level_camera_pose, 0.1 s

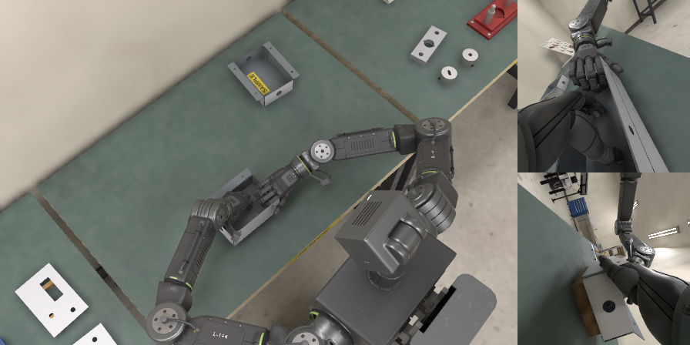R -5 1580 742, -68 73 -6, -44 -47 -77, 0, tips 55 80 67, 19 67 89, 4 71 93, -11 65 89, -26 57 76. L -74 1585 688, 0 100 1, -59 0 -81, 61, tips 12 -1 104, 18 -75 105, 4 -74 104, -10 -76 102, -23 -78 91. Base. Camera 2469, -1 89 46, 100 1 0
R499895435432573494456453423000t500500500i500500500m500500500r500500500l500500500 L481896422500600501441500419061t500500500i500500500m500500500r500500500l500500500 B500500500

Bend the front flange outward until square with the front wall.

R497892437423564505463461416000t499501500 L481900422500600500441500419057t500496501i499501500m499500501
